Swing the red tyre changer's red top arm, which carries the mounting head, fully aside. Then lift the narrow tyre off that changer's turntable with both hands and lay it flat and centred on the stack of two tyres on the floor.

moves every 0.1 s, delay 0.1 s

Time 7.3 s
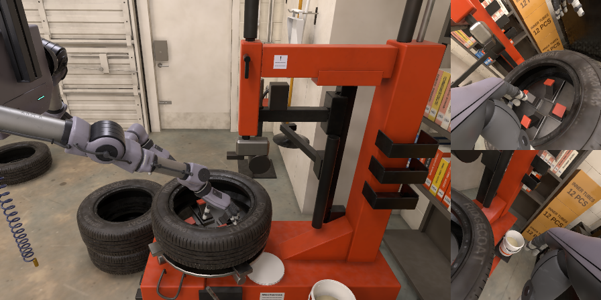C527 R497684471500600500600500502096t515488623i526605624m505606625r484606622l460602603e423585426 L427684546500600500400500498096t515512623i526395624m505394625r484394622l460398603e324619540

hold
R505499495499500498500
R513497486499499495500
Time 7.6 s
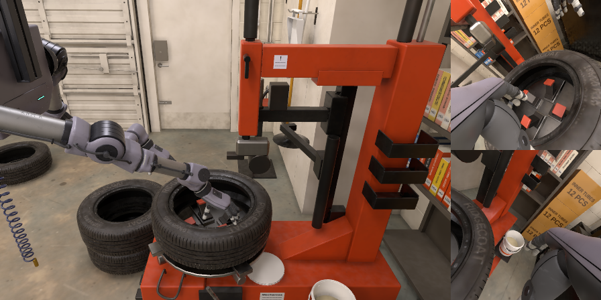C527 R497684471500600500600500502096t515488623i526605624m505606625r484606622l460602603e423585426 L427684546500600500400500498096t515512623i526395624m505394625r484394622l460398603e324619540

R523495476498498491500
R531493469497497488500
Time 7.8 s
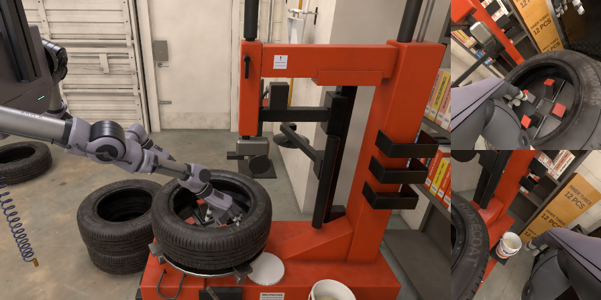C527 R501684468505600499600495503096t515488623i526605624m505606625r484606622l460602603e424585425 L427684546500600500400500498096t515512623i526395624m505394625r484394622l460398603e324619540

R535491465496496486500
R537488461496495485500
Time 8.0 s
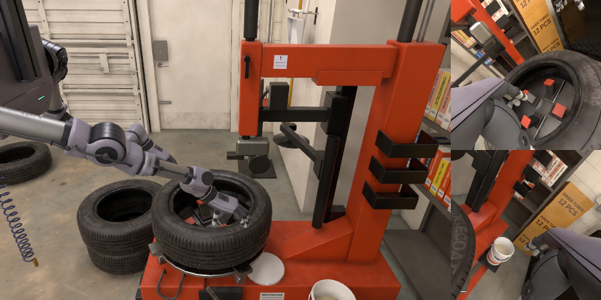C527 R508682461514599497599486506096t515488623i526605624m505606625r484606622l460602603e425585423 L427684546500600500400500498096t515512623i526395624m505394625r484394622l460398603e324619540

R538484460496495484500
R538481461495494483500
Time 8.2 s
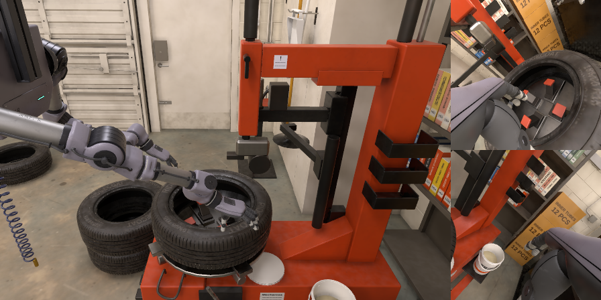C527 R516679453525597495597476510096t515488623i526605624m505606625r484606622l460602603e426586419 L427684546500600500400500498096t515512623i526395624m505394625r484394622l460398603e324619540

R535479463494493483500
R534476463494493483500
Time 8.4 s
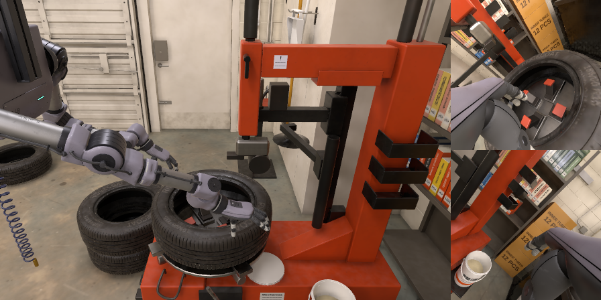C527 R524675445536593493592465516096t515488623i526605624m505606625r484606622l460602603e427587415 L427684546500600500400500498096t515512623i526395624m505394625r484394622l460398603e324619540

R531474467495493485500e502501490
R523477475496494488500e501500497
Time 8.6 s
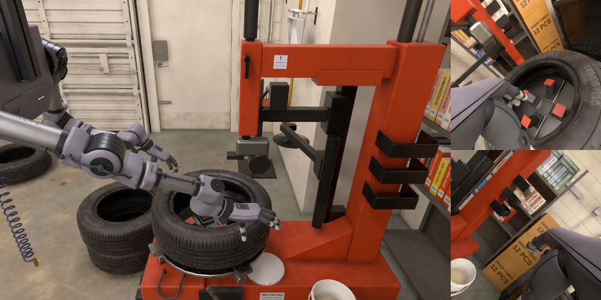C527 R532670437548588492587455522096t515488623i526605624m505606625r484606622l460602603e427588412 L427684546500600500400500498096t515512623i526395624m505394625r484394622l460398603e324619540

R519478481496494489500e498503501
R515481484496495490500
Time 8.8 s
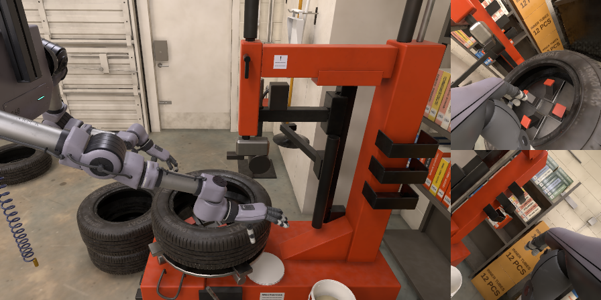C527 R537664433555583492582449527096t515488623i526605624m505606625r484606622l460602603e428587411 L427684546500600500400500498096t515512623i526395624m505394625r484394622l460398603e324619540

R513482486496495491500
R511483487496496492500
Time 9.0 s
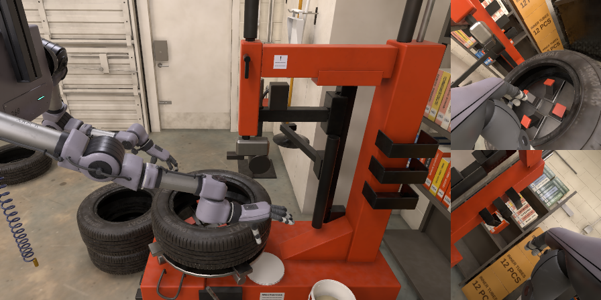C527 R540660430561579493577444531096t515488623i526605624m505606625r484606622l460602603e427589411 L427684546500600500400500498096t515512623i526395624m505394625r484394622l460398603e324619540

R510483487496496493500
R509483488496495493500e495511485
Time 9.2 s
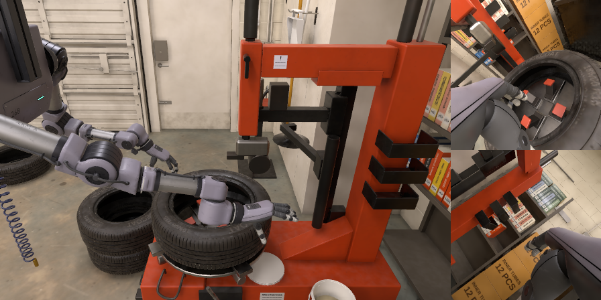C527 R542658428564576492574442535096t515488623i526605624m505606625r484606622l460602603e425592409 L427684546500600500400500498096t515512623i526395624m505394625r484394622l460398603e324619540

R512474487495493490500e497510478
R514463484494491487500e499507475
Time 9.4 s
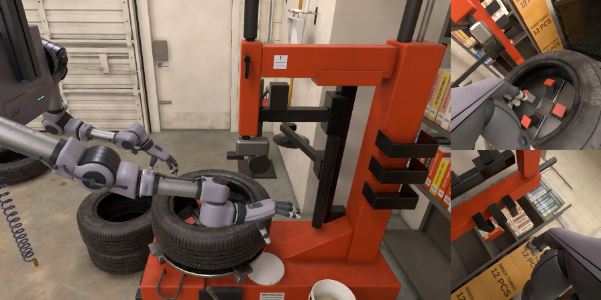C527 R545653425569572493568439540096t515488623i526605624m505606625r484606622l460602603e424594407 L427684546500600500400500498096t515512623i526395624m505394625r484394622l460398603e324619540

R514454485493489485500e498506479
R512451488492488485500e497506483
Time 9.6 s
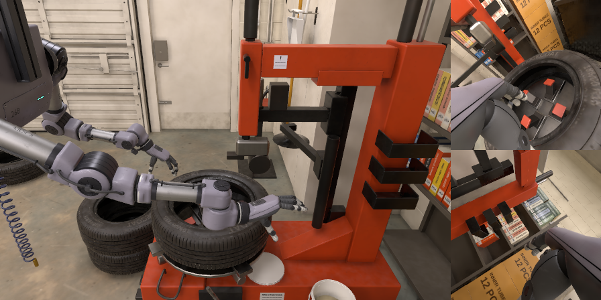C527 R549644421576564494559434547096t515488623i526605624m505606625r484606622l460602603e424596402 L427684546500600500400500498096t515512623i526395624m505394625r484394622l460398603e324619540

R508449491492487485500
R504447494492487485500
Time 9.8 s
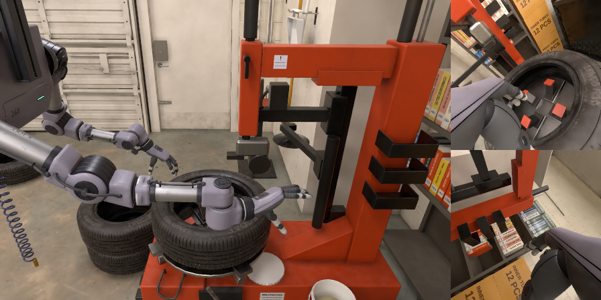C527 R551634420583555498547432556096t515488623i526605624m505606625r484606622l460602603e424596399 L427684546500600500400500498096t515512623i526395624m505394625r484394622l460398603e324619540

R500445498492488486500
R496445501491489487500
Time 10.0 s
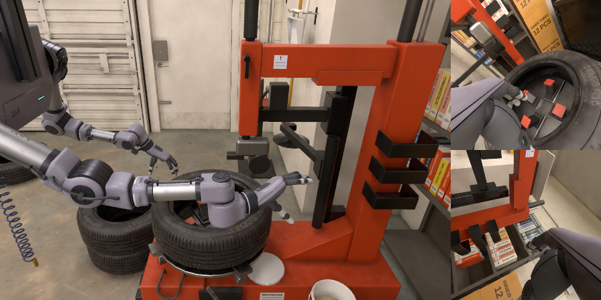C527 R552622419589546503534431564096t515488623i526605624m505606625r484606622l460602603e423598396 L427684546500600500400500498096t515512623i526395624m505394625r484394622l460398603e324619540

R493443504491489487500
R489445506492489488500
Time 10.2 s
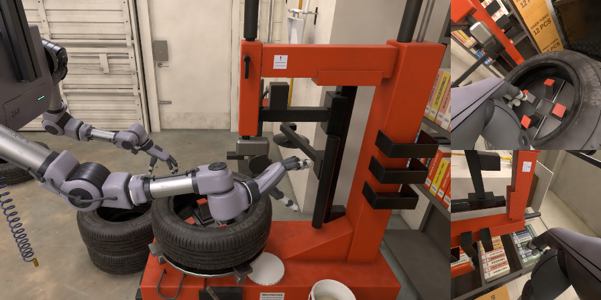C527 R551610419592538507523433570096t515488623i526605624m505606625r484606622l460602603e422599395 L427684546500600500400500498096t515512623i526395624m505394625r484394622l460398603e324619540

R486444508492490488500
R483446509492491489500
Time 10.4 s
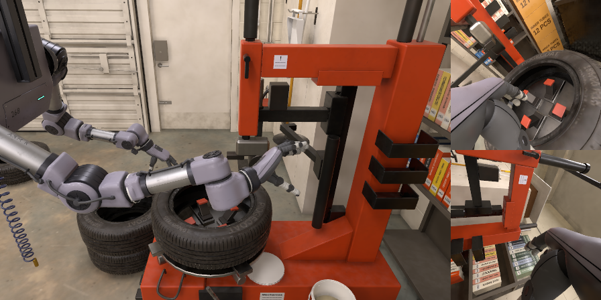C527 R549598421594531513511435576096t515488623i526605624m505606625r484606622l460602603e421600395 L427684546500600500400500498096t515512623i526395624m505394625r484394622l460398603e324619540

R479447510493491489500
R477448510493491490500
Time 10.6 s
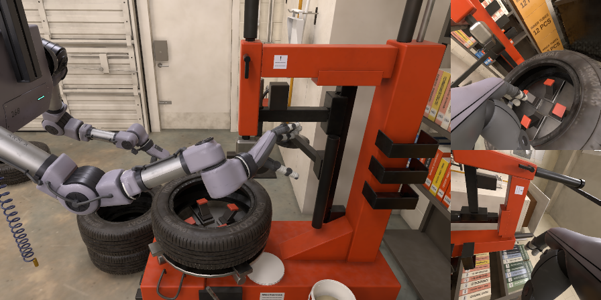C527 R545587423596524517501439580096t515488623i526605624m505606625r484606622l460602603e420601394 L427684546500600500400500498096t515512623i526395624m505394625r484394622l460398603e324619540

R475450509493492491500
R473451510493493491500
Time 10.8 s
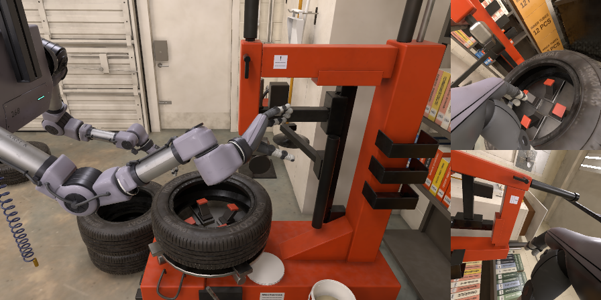C527 R540576425596518522492444582096t515488623i526605624m505606625r484606622l460602603e419602394 L427684546500600500400500498096t515512623i526395624m505394625r484394622l460398603e324619540

R469452510493493491500
R467455509493494492500
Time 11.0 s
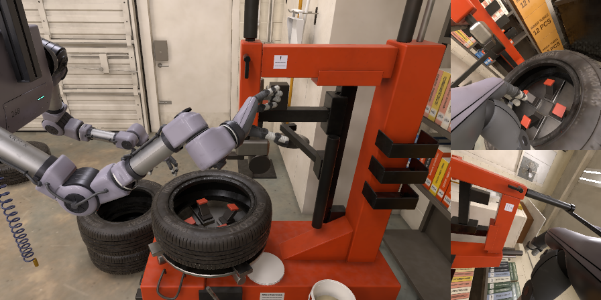C527 R535568426596514525486448584096t515488623i526605624m505606625r484606622l460602603e419602395 L427684546500600500400500498096t515512623i526395624m505394625r484394622l460398603e324619540

R464455509492494492500
R462457508492495492500
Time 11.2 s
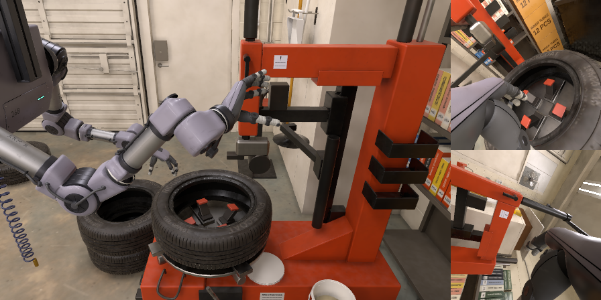C527 R527556428595509529478455586096t515488623i526605624m505606625r484606622l460602603e419603395 L427684546500600500400500498096t515512623i526395624m505394625r484394622l460398603e324619540

R459459507492495493500
R458462505492496493500
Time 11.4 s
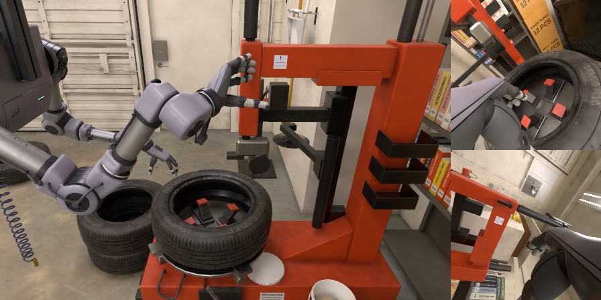C527 R518547430595505531473461588096t515488623i526605624m505606625r484606622l460602603e419603396 L427684546500600500400500498096t515512623i526395624m505394625r484394622l460398603e324619540

R455462504492497493500
R454466503491497494500
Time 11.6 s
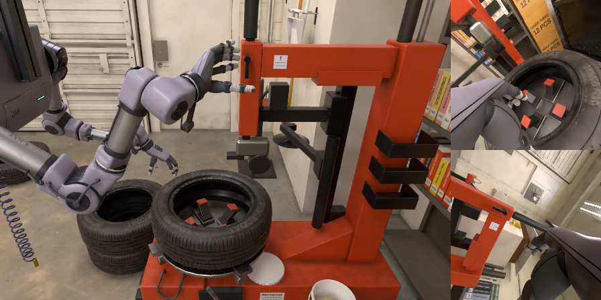C527 R509539431594502533469468590096t515488623i526605624m505606625r484606622l460602603e419603397 L427684546500600500400500498096t515512623i526395624m505394625r484394622l460398603e324619540

R450468501490498494500
R450472499489499494500
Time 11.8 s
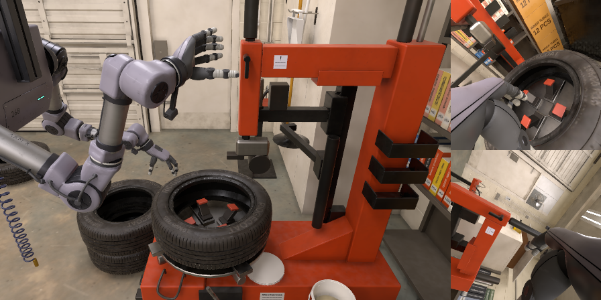C527 R499532431594501535466476591096t515488623i526605624m505606625r484606622l460602603e419602398 L427684546500600500400500498096t515512623i526395624m505394625r484394622l460398603e324619540

R450477497489500495500
R453482495488501496500
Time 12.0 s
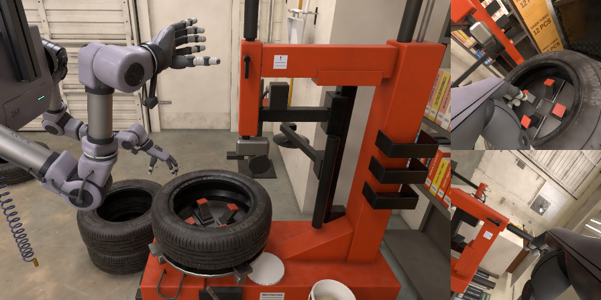C527 R488526431594499535465485593096t515488623i526605624m505606625r484606622l460602603e420601398 L427684546500600500400500498096t515512623i526395624m505394625r484394622l460398603e324619540

R460488494489502497500
R470492494492503498500
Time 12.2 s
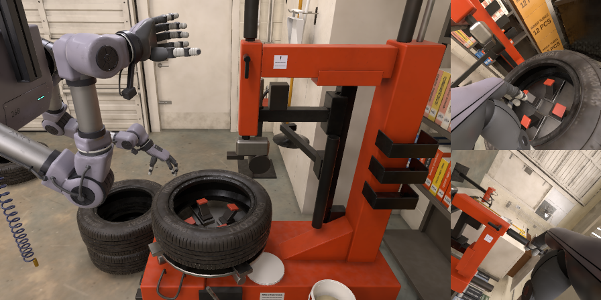C527 R479523429594499534466494594096t515488623i526605624m505606625r484606622l460602603e422599398 L427684546500600500400500498096t515512623i526395624m505394625r484394622l460398603e324619540

R482495496495502499500
R493498499
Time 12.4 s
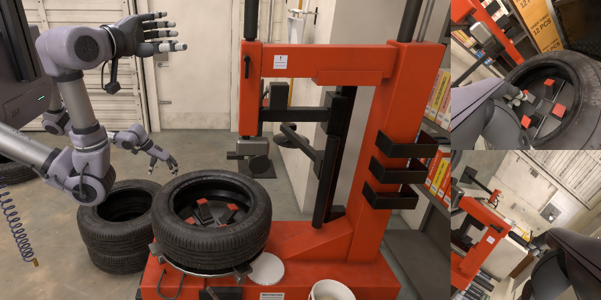C527 R473522428595499531469499595096t515488623i526605624m505606625r484606622l460602603e423598398 L427684546500600500400500498096t515512623i526395624m505394625r484394622l460398603e324619540

R499499500
R500500500
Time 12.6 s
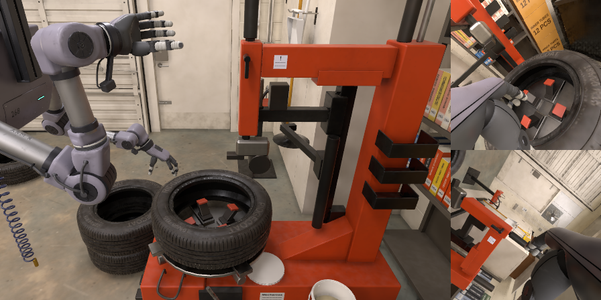C527 R472522427595499531469500595096t515488623i526605624m505606625r484606622l460602603e423597399 L427684546500600500400500498096t515512623i526395624m505394625r484394622l460398603e324619540

hold
B503503505
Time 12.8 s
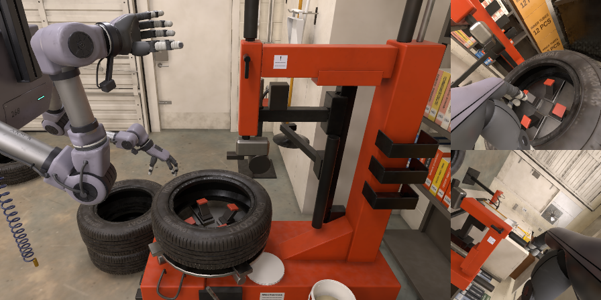C527 R472522427595500531469500595096t515488623i526605624m505606625r484606622l460602603e423597398 L427684546500600500400500498096t515512623i526395624m505394625r484394622l460398603e324619540

B511510516
B522519530
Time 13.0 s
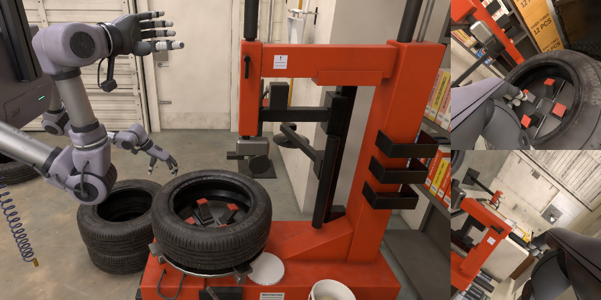C527 R473522429595500532468500595096t515488623i526605624m505606625r484606622l460602603e424597399 L427684547500600500400500497096t515512623i526395624m505394625r484394622l460398603e324619540

B532529544
B539536555
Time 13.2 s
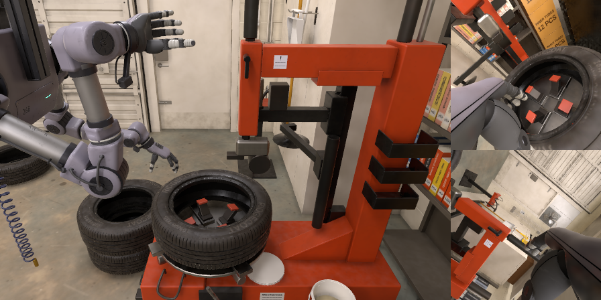C527 R479522440593500537463500593096t515488623i526605624m505606625r484606622l460602603e429597405 L427684556500600500400500492096t515512623i526395624m505394625r484394622l460398603e324619543

B544542564
B547544567
